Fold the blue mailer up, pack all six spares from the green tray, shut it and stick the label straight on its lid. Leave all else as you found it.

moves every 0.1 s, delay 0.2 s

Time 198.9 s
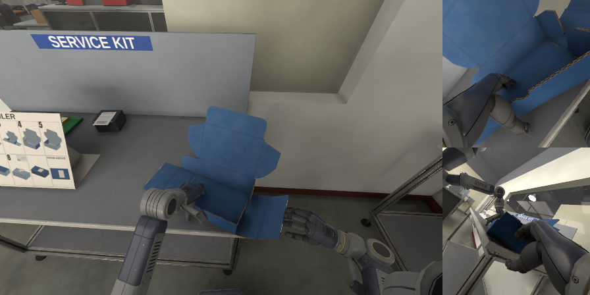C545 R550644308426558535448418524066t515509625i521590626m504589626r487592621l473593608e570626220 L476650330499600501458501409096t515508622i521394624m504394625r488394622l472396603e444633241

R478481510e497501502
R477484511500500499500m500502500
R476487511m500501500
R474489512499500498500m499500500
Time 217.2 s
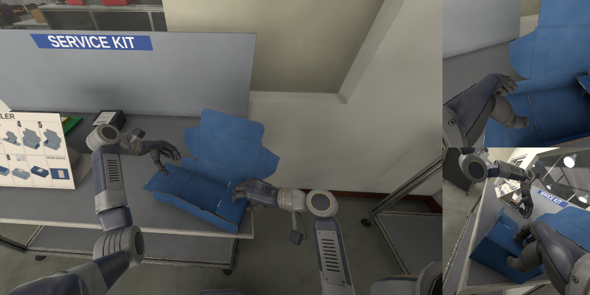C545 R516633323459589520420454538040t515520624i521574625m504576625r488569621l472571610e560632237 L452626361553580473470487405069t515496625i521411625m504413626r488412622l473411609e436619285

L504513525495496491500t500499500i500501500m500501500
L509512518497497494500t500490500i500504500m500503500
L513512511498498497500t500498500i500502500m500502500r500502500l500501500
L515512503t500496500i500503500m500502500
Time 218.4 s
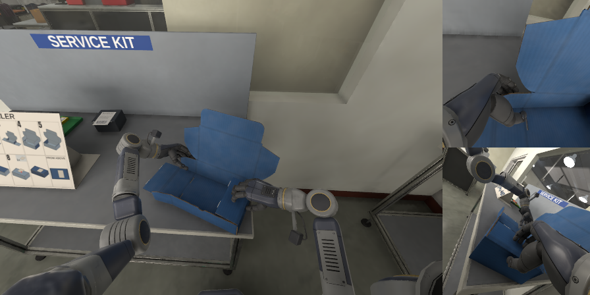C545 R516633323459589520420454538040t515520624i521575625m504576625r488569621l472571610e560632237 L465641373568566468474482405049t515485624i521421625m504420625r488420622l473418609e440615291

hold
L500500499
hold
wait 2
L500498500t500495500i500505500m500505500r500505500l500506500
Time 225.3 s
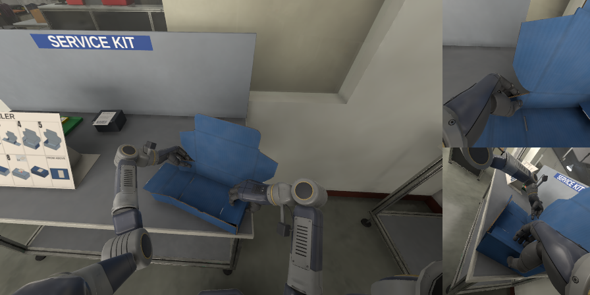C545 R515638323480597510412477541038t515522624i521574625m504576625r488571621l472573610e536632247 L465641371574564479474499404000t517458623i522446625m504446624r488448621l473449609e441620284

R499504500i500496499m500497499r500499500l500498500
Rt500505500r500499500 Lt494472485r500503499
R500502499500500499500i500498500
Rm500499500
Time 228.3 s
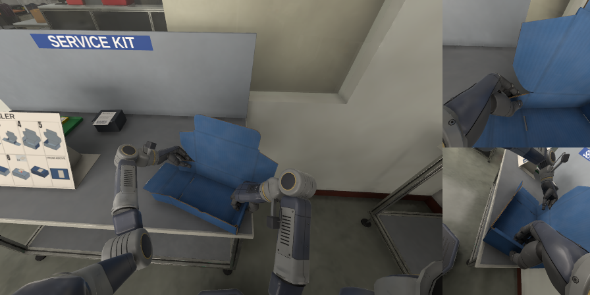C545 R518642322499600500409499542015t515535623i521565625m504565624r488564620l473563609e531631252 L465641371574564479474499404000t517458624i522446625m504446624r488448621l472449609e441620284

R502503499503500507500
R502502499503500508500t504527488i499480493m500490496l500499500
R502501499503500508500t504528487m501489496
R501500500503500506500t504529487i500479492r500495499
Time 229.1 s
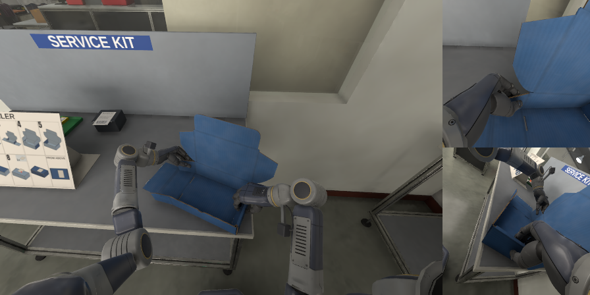C545 R518641321484598507411482541013t515537622i522564625m504565625r488564621l473563609e539633246 L465640371574564479474499404000t516458624i522446625m504446624r488448621l472449609e441620284

hold
Rm501492496r501496499l501497500
Rt504528486i500482493m501492498r500499501l501496499
hold
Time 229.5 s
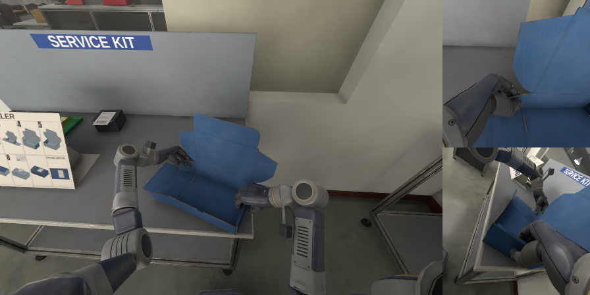C545 R519641321483598507411482541004t515540622i520558623m504559623r488560619l472562609e539633246 L465640371574564479474499404000t516458624i522446625m504446624r488448621l472449609e441620284

R498500501r500498500
Rt504529485r500497499
R498499501501501501500
hold
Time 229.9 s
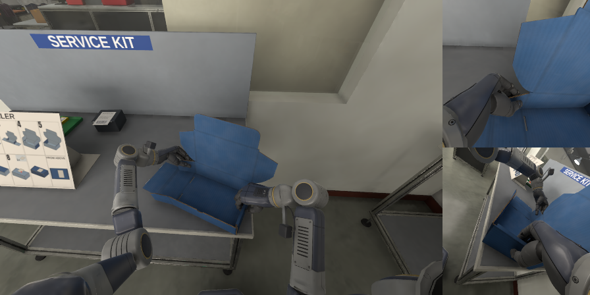C545 R519641321483598507411482541004t515539622i518558624m504558624r488560620l473560609e539633246 L465640371574564479474499404000t516458624i522446625m504446624r488448621l472449609e441620284

hold
R498500501500500499500
R498500501499500498500
R498500501498501496500
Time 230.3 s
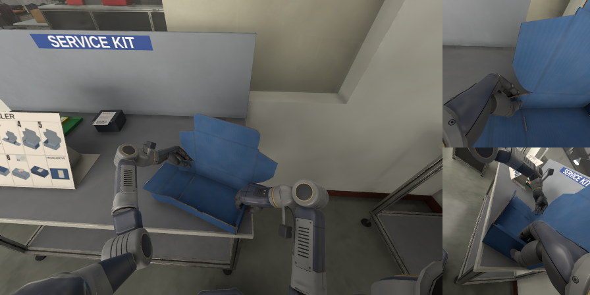C545 R518641321483598507411482541004t515539622i518558624m504558624r488559620l473560609e540633245 L465640371574564479474499404000t516458624i522446625m504446624r488448621l472449609e441620284

R498500501498501495500
R498501501498500494500
R499501500498500494500
R499501500497500494500m500494497r500497499l499498500
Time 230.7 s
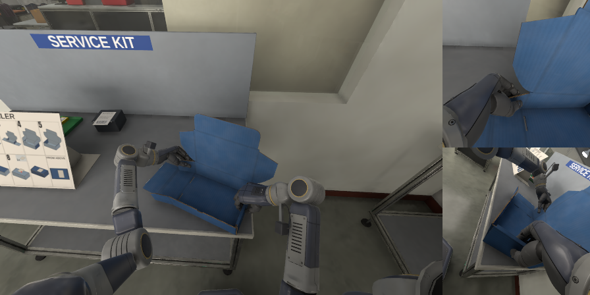C545 R519641321490599504410489542004t515539622i518558624m504558624r488559620l473560609e535632248 L465640371574564479474499404000t516458624i522446625m504446624r488448621l472449609e441620284

R499501500497500494500
R499502500498501495500
R500502500499501496500t504531485i502480492m501492497r501497499l501498500
hold
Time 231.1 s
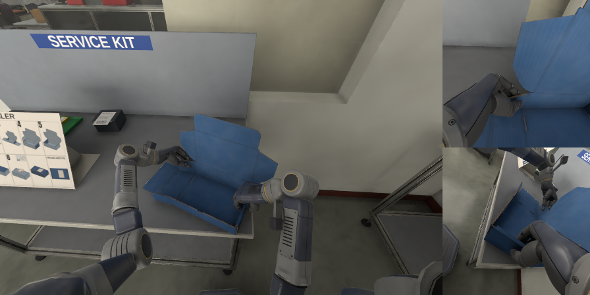C545 R519641321499600500409499542004t515539622i518558624m504558624r487558620l472558609e531631251 L465640371574564479474499404000t516458624i522446625m504446624r488448621l472449609e441620284

hold
R500502499499500500500t503532484i496483493l500498499
hold
hold
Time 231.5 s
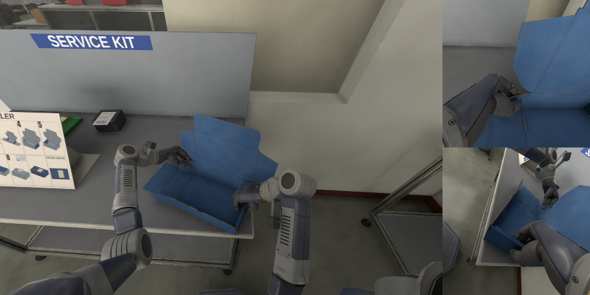C545 R519641321501600500410501543003t516539623i525557625m505558624r488558620l473558609e530631252 L465640371574564479474499404000t516458624i522446625m504446624r488448621l472449609e441620284

Ri497482491r500497499l500498500
hold
hold
Ri502480491l502497499
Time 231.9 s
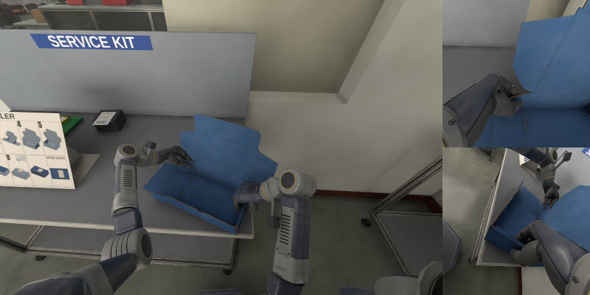C545 R519641321501600499409501542003t515539623i519557624m504558624r488558620l472558609e530630252 L465640371574564479474499404000t516458624i522446625m504446624r488448621l472449609e441620284

hold
Rt505529485i502482492m500493497
R500502499502500500500t503521491i501487495m500496499r500498499l501498500
R500502499505500499500t502515495i501491497m500498500l500499500
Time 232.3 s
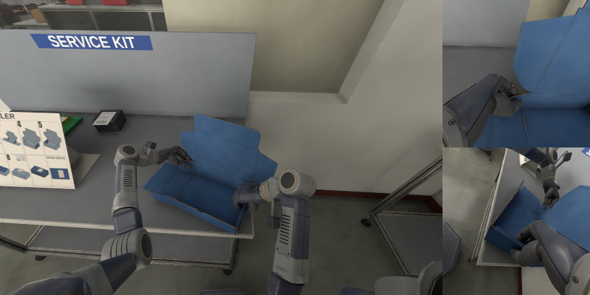C545 R519641321501600499409501542003t515539623i520557624m504558624r488558620l472557609e530630252 L465640371574564479474499404000t516458624i522446625m504446624r488448621l472449609e441620284

R500504498507500498500t501511496i501493498r500499500
R500506498509500498500t501509497i500495499m500499500l501498499
R501508498510500498500t501508498i500496499
R501508498511500499500t501507498
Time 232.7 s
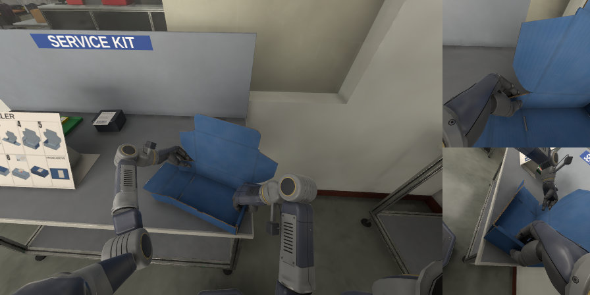C545 R519642321503600507409500542005t515538623i521558625m504558625r488559620l472557609e535632248 L465640371574564479474499404000t516458624i522446625m504446624r488448621l472449609e441620284

R501507498511499499500t501506498i500496498m500500499l502499500
R501506498510499498500i500497499r500499500e563491487
R501507498510500498500t501505499r500500499e555488489 Li498521490m500508496l501502499
R500507498510500499500t501504499m500499500r500499500e546486489
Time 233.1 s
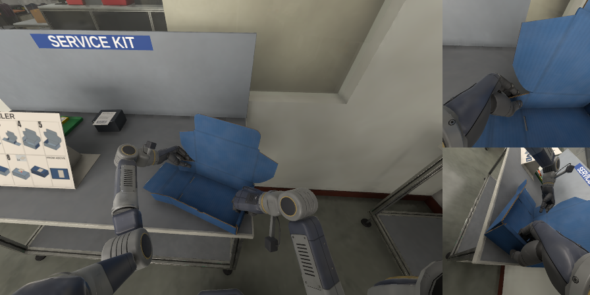C545 R519644321506597523409496540006t515538623i522558625m504559625r488559620l472558609e557633239 L465640371574564479474499404000t516458624i522446625m504446624r488448621l473449609e441620284

R500507498510500499500r500501500
R500506498510500499500
R500506498508500499500
R500505498505500499500i499497499r500501501
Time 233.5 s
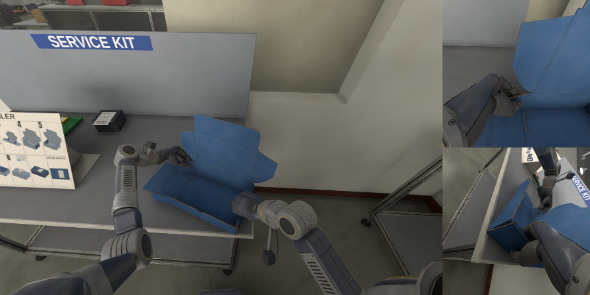C545 R519646321509592538408492539006t515538624i522559625m504559625r488560621l472559610e576628235 L465640371574564479474499404000t516458624i520446625m504447624r488448621l472450609e441620284

Rm500499500
hold
Rr500499500
hold
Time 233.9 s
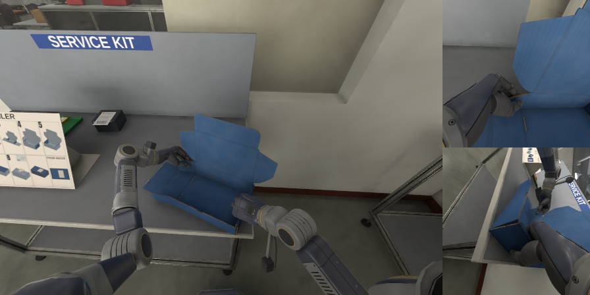C545 R518646321509589544408491538006t514538624i521558625m504559625r488560621l472559610e582625232 L465640371574564479474499404000t516458624i520446625m504447624r488448621l472450609e441620284

hold
R501505499500500500500 Lr501503499l500501500
R501507499
R501507499
R501506499
R501506499
R501506500
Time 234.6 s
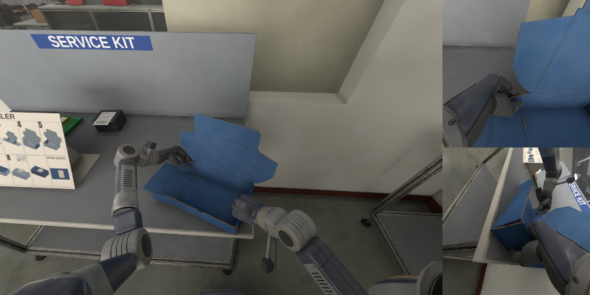C545 R518648321509589544408491538006t514538624i521559625m504559625r487560621l472559610e583624232 L465640371574564479474499404000t516458624i520446625m504447624r488448621l471450609e441620284

R501506500
R501506499
R501507499
hold
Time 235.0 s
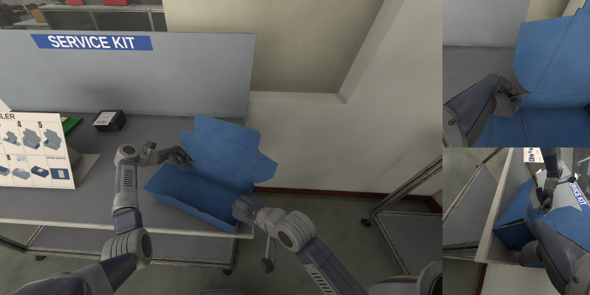C545 R519649321509589544408491538006t514538624i521559625m504559625r487560621l472559610e583624232 L465640371574564479474499404000t516458624i520446625m504447624r488448621l471450609e441620284

R501507499499500500500
hold
hold
Rt503513495i500494498m500497499r500498500l502497499e496501496
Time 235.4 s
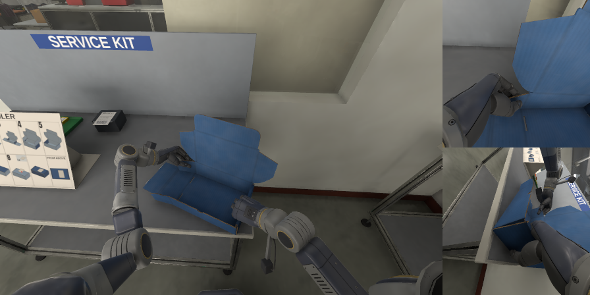C545 R518649321509589545408490538006t514537624i521558625m504559625r488560621l472559610e584624232 L465640371574564479474499404000t516458624i520446625m504447624r488448621l471450609e441620284

Rt505524490i500488496m500494498r500497499e487505491
Rt506530486i499484494m500493497r500496499e481506488
Re480506488
Rr501496499e480505489
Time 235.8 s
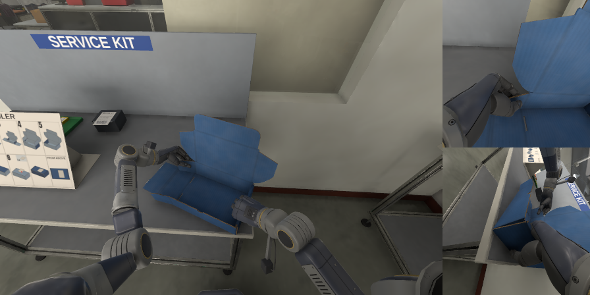C545 R518649321509589545408490538004t515538623i521558625m504558625r487559621l473559609e581625230 L465640371574564479474499404000t516458624i520446625m504447624r488448621l471450609e441620284

Re481504490
Re482502491
Re483502491
Re484502492
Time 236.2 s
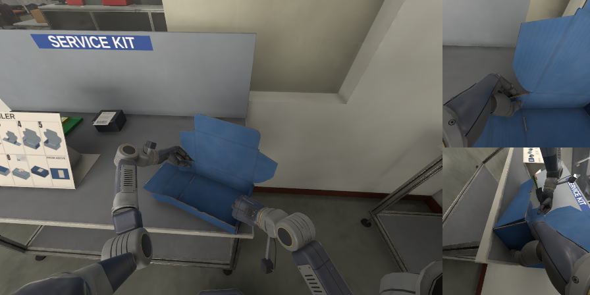C545 R518649321509589544408490538004t514539623i520557625m504558625r488558621l473559609e572627226 L465640371574564479474499404000t516458624i520446625m504447624r488448621l471450609e441620284

Re485501493
Re486500493
Re486500493
Re486500494 Lr500502499l502501499
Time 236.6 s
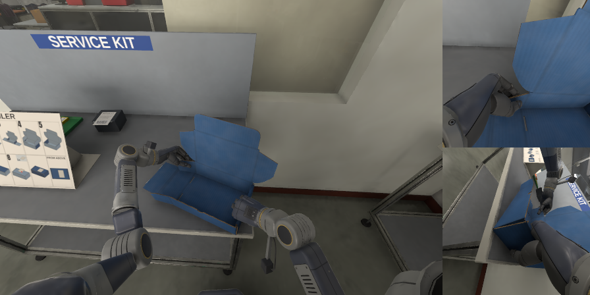C545 R518649321509589544408490538004t514539623i520557625m504558625r488558621l473559609e564628223 L465640371574564479474499404000t516458624i520446625m504447624r488448621l471450609e441620284

Re486500494
Re486500494
Re486499494
Rl501496499e485499494
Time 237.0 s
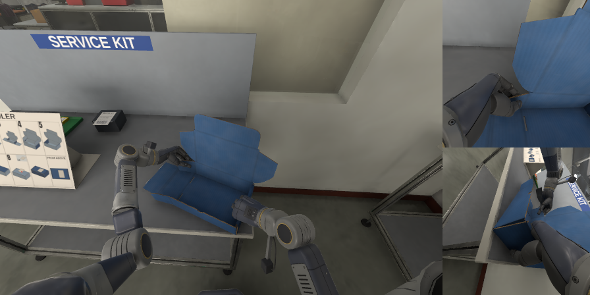C545 R519649321509589544408491538004t514539623i520557625m504558625r488558621l473559609e558629222 L465640371574564479474499404000t516458624i520446625m504447624r488448621l472449609e441620284

Re485499494
Re485499495
Re484498495
Re483497495
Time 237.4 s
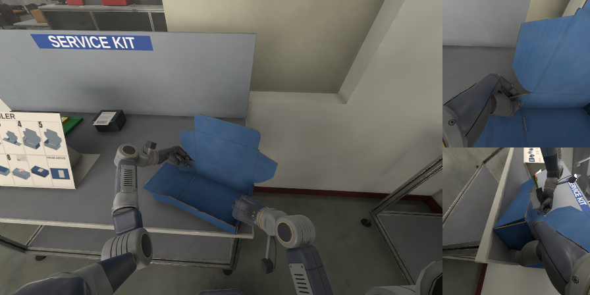C545 R519649321509589544408491538004t514539623i520557625m504558625r488558621l472559609e551629220 L465640371574564479474499404000t516458624i520446625m504447624r488447621l472449609e441620284

Re482497495
Re481497496
Re480497496
R501506500e482496497 L499507498i499522489m501508496r500502499l500501500
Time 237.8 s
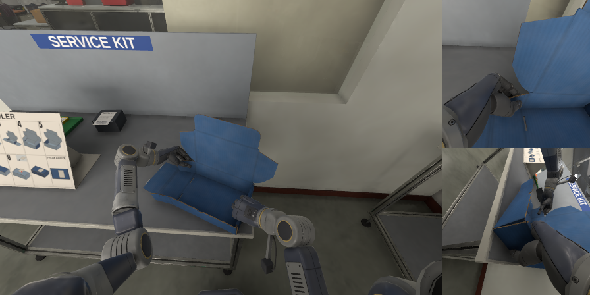C545 R519649321509589544408491538004t514539623i520557625m504558625r488558621l472559609e545628220 L465640371574564479474499404000t516458624i520446625m504447624r488447621l472449609e441620284

R501503500e489498498 L499504498
R501500500500500500500 L498501497
R503498503500497501500 L495500494499497501500
R504497505500494501500 L490498489500493501500t493472485i498521490
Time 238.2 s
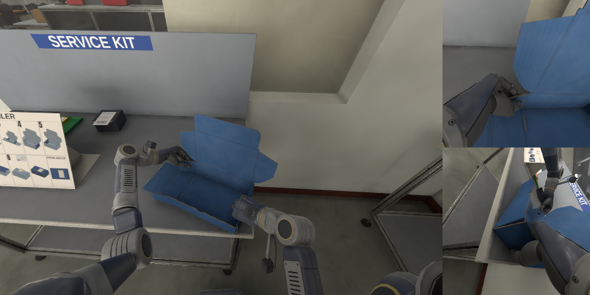C545 R519649321509589544408491538004t515539623i520558625m504558625r488558621l472559609e538627219 L465640371574564479474499404000t516458624i521446625m504447624r488447621l472449609e441620284

R504498507501491501500 L486498485500490500500
R504498509501489501500r500496498l500495498 L485498483500488500500
R504499511500487501500 L485499482500487500500
R504499513500486501500 L484500481500486500500
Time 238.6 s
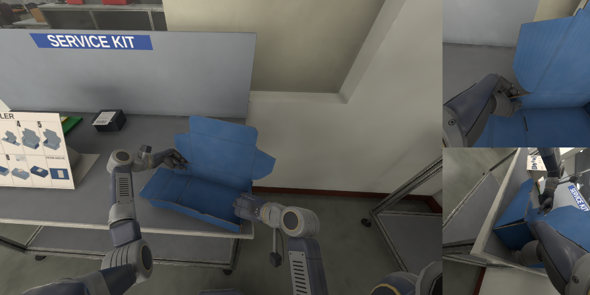C545 R520649323504590544404491526004t515539624i520557625m504558625r488558622l473559609e541630224 L461640366575565487485498401000t515459624i521447625m504447624r488447621l471449609e442624278

R503500513501487501500 L484501479500485500500
R503500512501487501500 L485500477500486500500
R502499512500486501500 L487499477500486500500
R501499513500486501500 L488499477500486500500
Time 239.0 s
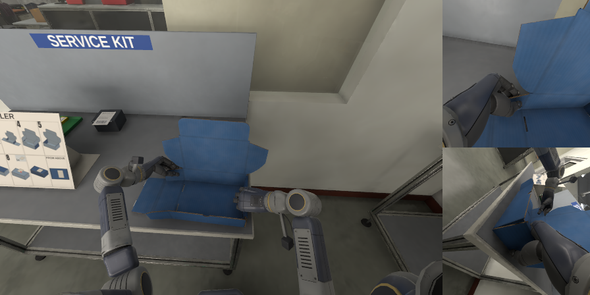C545 R521649329494590544401491505004t515539624i520557625m504558625r488558621l472558609e548633237 L454640358576565504507498400000t515459624i521447625m504447624r488447621l471449609e444630264

R500500513500487501500 L489500477500486500500
R499500513500487501500 L490500477500485500500
R498499513501487501500 L491500475500485500500i498520490m501507496l502502499
R497499513501487501500 L493500474500486500500
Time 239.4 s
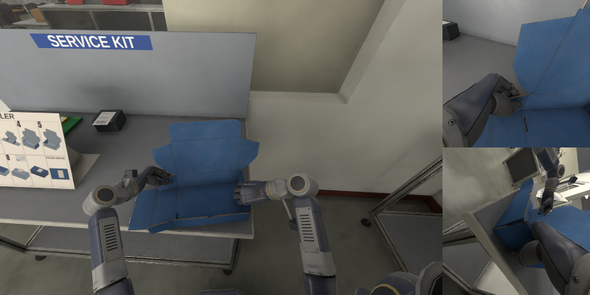C545 R520649335484590541402491483004t515539623i520557625m504558625r488558621l472558609e556633251 L449639349573565521528498404000t515459624i521447625m504447624r488447621l471449609e446633248

R496499513500487501500 L495500474500486500500
R495500513500487501500 L496500475500486500500m500506497l502503499
R495501512500488501500 L496501477500487500500
R495501510500489501500 L497502481500489500500
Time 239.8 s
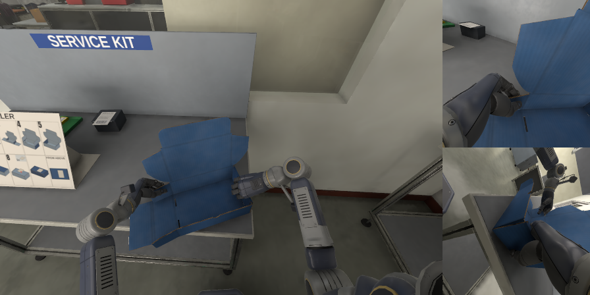C545 R518648341476590537408491462004t515539624i520557625m504558625r488558621l472558609e562630264 L445639339567565536549499413000t514459624i520447625m505447624r488447621l472449609e447632229

R496502508500492501500 L498502485500491500500
R497503505500495501500t505528487m500494498l502495499 L499502488500494500500
R499503501500498501500 L499503493500497500500
R500504500 L499504498
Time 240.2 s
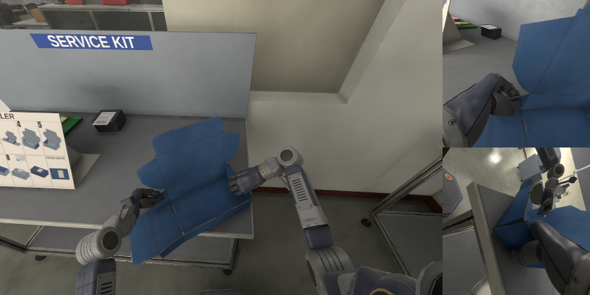C545 R516649346470590532415490448004t515539623i520557625m504558625r488558621l472558609e565626274 L444640332560565547562499421000t514459624i520447625m505447624r488447621l471449609e448628214

R500505499 L499504499
hold
hold
R500501499t503519492i500490496m501496498r500498499l501497499
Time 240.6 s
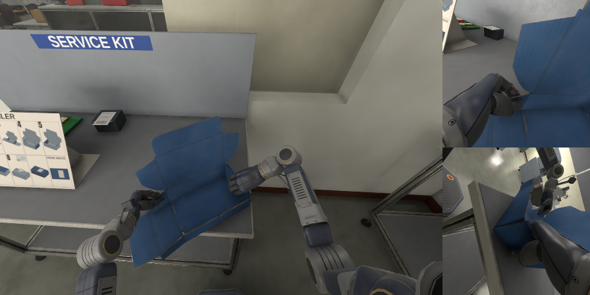C545 R516649346469589532416490446004t515539624i520557625m503558625r488558621l472558609e565626276 L444640332560564548563499422000t514459624i520447625m505447624r488447621l472449609e448627212

R500498499t501504499i500498500m500499500r500499500l500499500
R500493499500501500500t500499500i500501500m500501500r500501500l500501500
R500486497500502500500 Lt495472486
R500477495498505500500t500499499i500501499m500502499r500502500l500501500
R500470494497508500500t500501500m500500499r500500499l500499500
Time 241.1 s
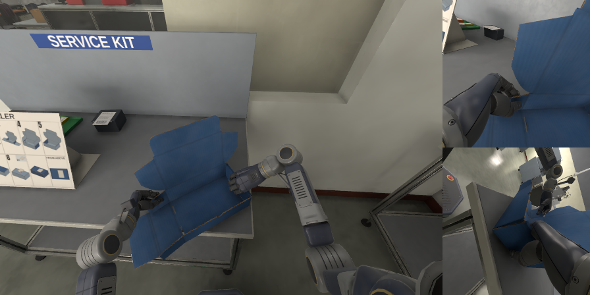C545 R516647346469590532416490447007t514537624i520559625m503559625r487560622l472560610e565625276 L444640332560564548563499423000t514459624i520447625m505447624r488447621l472449609e448627212

R499469494497511500500t500493500i500507500m500506500r500506500l499506500
R498472493496513501500t501492500l500504499
R497477492495514501500t501483500i501513501m500513501r500512500l499514499
R495482492495515501500t501495500i501504500m501504500r500504500l501505499
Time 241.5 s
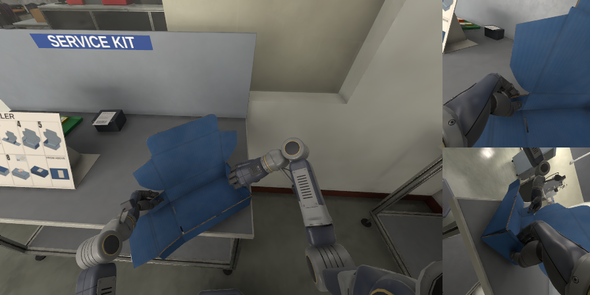C545 R516635344474591532409489459015t514533624i520563625m503563625r487564621l472564610e565625276 L444640332560564548563499423000t514459624i520447625m505447624r488448621l472449609e448627212

R494487493495516500500t500491500i501510500m501509500r500510500l501510500
R494491493495516500500t500498500i501504500m501503500r500504500l501503500
R495495492495516500500t500489500i500512500m500511500r500512500l500511500
R495498492495516500500t500496500i500504500m500504500r500503500l500503500
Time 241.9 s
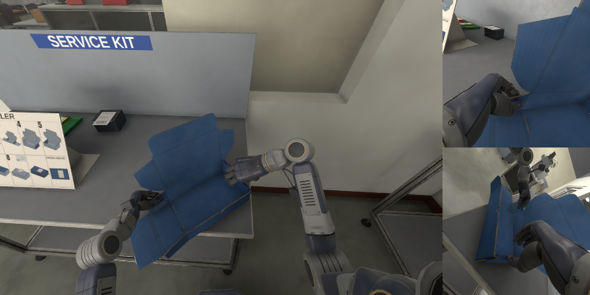C545 R514628341481593530403486482037t515521624i521573625m504573625r487574622l473575609e563627274 L444640332560564548563499423000t514459624i520447625m505447624r488448621l472449609e448627212

R494499492495515500500t500490500i500510500m500510500r500510500l500510500 Lt496472486r500501500l503502499
R494498492495515500500t500497500i500503500m500503500r500503500l500503500
R494498492495516500500t500489500i500511500m500511500r500511500l500510499
R494498492495516500500t500497500i500502500m500502500r500502500l500502500
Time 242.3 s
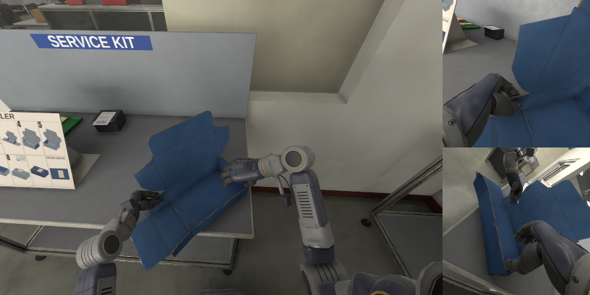C545 R512627337488596527401485507055t515513624i521583625m504582625r487583622l473585610e561629270 L444640332559564548563499423000t514459624i520447625m505447624r488447621l472449609e448627212

R494499492495515501500t500490500i500509500m500509500r500509500l500508498
R494499492495515500500t500496500i500502500m500503500r500502500l500502499
R494499492495516500500t500490500i500508500m500510500r500509500l499510496
R494498492496516500500t500496500i500502500m500503500r500503500l499505498
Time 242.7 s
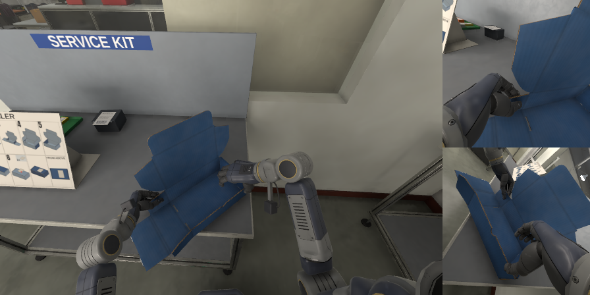C545 R510626334493598521406486532071t515504624i521591626m504590626r487591622l473590609e558630265 L444640332559564548563499423000t514459624i520447625m505447624r488447621l473449609e448627212

R494498492495515500500t500492500i500507500m500508500r500508500l499509496 Lt497472486r500502499l501502499
R494499492495515500500t500496500i500504500m500504500r500504500l499506498
R495499493495516500500t500494500i500507500m500507500r500507500l499507497
R495500493495516500500
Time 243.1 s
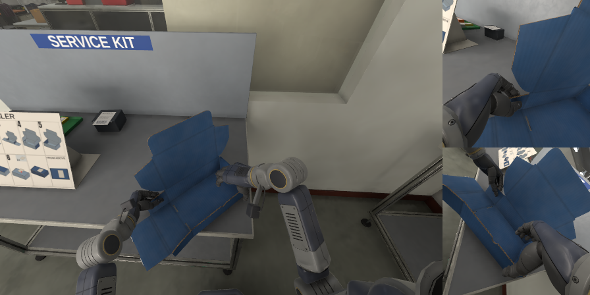C545 R507626330497599514417490555087t515496624i521598626m504598626r487598622l473596606e556631263 L444640332560564548563499423000t514459624i520447625m505447624r488448621l472449609e448627212

R494503492495515500500t500496499i500504499m500505499r500505500l500504498
R494508491495515500500t500497499i500503499
R495513491495515500500t500497499m500503500r500502500l500502499
R497515492496515500500
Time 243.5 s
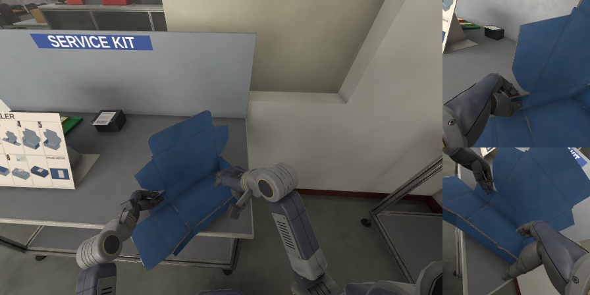C545 R505627327500600507433494574096t515491624i521603625m504604625r487605622l472603603e555632262 L444640332560564548563499423000t514459624i520447625m505447624r488448621l472450609e448627212

R497518493496512500500r500501500l500501499
R497521495497508500500
R499522498499504500500 Lt498472486l500502499
R500523500500502500500
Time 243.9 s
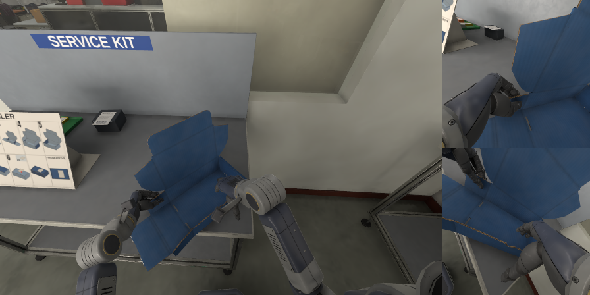C545 R504634324500600501449500586096t515488623i521605624m504606625r487606622l472603603e553633256 L444640332560564548563499423000t514459624i520447625m505447624r488448621l472450609e448627212

R500522501
R500519500
R500516500
R500512500
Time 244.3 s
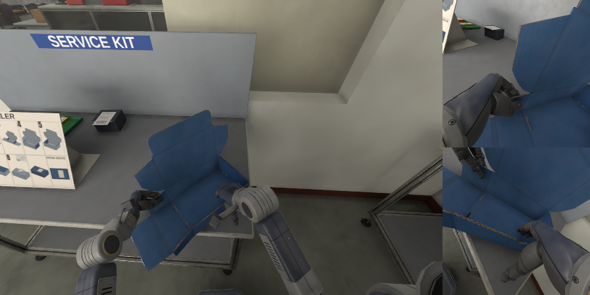C545 R503645324500600500451500587096t515488623i521605624m504606625r487607622l473601604e553633248 L444640332560564548563499423000t515459624i520447625m505447624r488448621l472450608e448627212

R500506499
hold
hold
hold
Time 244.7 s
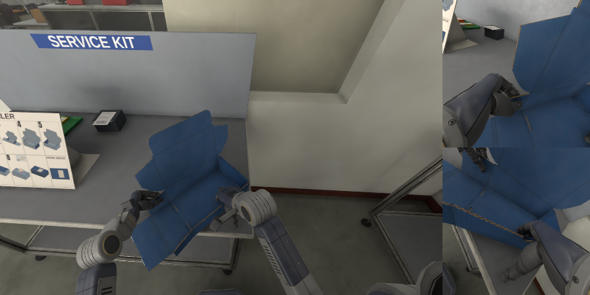C545 R503649324500600500451500587096t515488623i521605624m504606625r487607622l473601604e553633244 L444640332560564548563499423000t515459624i520447625m505447624r488448621l472450608e448627212

hold
hold
R500499498
hold
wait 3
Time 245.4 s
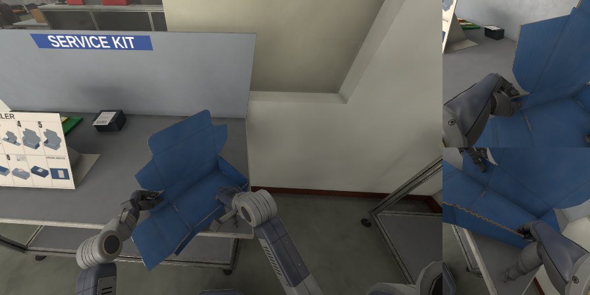C545 R503649324500600500451500587096t515488623i521605624m504606625r487607622l473601604e553633244 L444640332560564548563499423000t515459624i520447625m505447624r488448621l472450608e448627212

R500502500 Lt499472486i499521489l502501500
R500505500
R500506499
R500507499
R500508499
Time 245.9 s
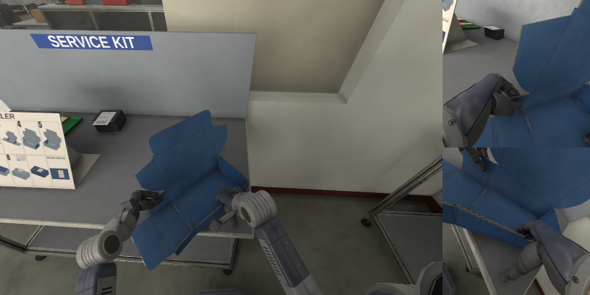C545 R503650324500600500451500587096t515488623i521605624m504606625r487607622l473602604e553633244 L444640332559564548563499423000t515459624i520447625m505447624r488448621l473450609e448627212

R500508499
R500508499m500501501
hold
R500508499
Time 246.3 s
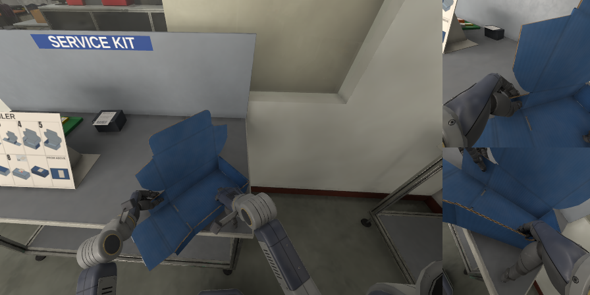C545 R503650325499600503451497587096t515488623i521605624m504605625r487607622l473602604e552633242 L444640332559564548563499423000t515459624i520447625m505447624r488448621l473450609e448627213

Lt499472486l500501499
Rm500502501
hold
R500508499
R500509499m501503502
hold
